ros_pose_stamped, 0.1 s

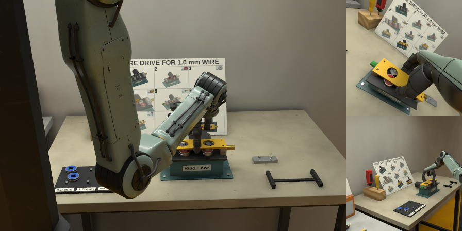R 509 193 106, -1 3 -100, 62 79 2, 53, tips 20 20 149, 31 92 150, 8 92 150, -13 51 67. Base. Camera -250 -601 699, 59 70 -42, 76 -65 -1
pose: {position: {x: 0.5093, y: 0.1928, z: 0.1058}, orientation: {x: -0.326, y: -0.945, z: -0.013, w: 0.008}}
gripper: {position: 0.0532}
thumb: {thumb_x: 0.0199, thumb_y: 0.0196, thumb_z: 0.1488}
index: {index_x: 0.0305, index_y: 0.0919, index_z: 0.1503}
middle: {middle_x: 0.0079, middle_y: 0.0920, middle_z: 0.1500}
ring: {ring_x: -0.0134, ring_y: 0.0513, ring_z: 0.0671}
base: {forward: 0.0000, left: 0.0000, turn_left: 0.000}

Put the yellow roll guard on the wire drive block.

pose: {position: {x: 0.5092, y: 0.1921, z: 0.1058}, orientation: {x: -0.326, y: -0.945, z: -0.013, w: 0.007}}
gripper: {position: 0.0574}
thumb: {thumb_x: 0.0200, thumb_y: 0.0173, thumb_z: 0.1489}
index: {index_x: 0.0305, index_y: 0.0946, index_z: 0.1505}
middle: {middle_x: 0.0084, middle_y: 0.0938, middle_z: 0.1502}
ring: {ring_x: -0.0134, ring_y: 0.0513, ring_z: 0.0670}
base: {forward: -0.0002, left: 0.0000, turn_left: 0.000}
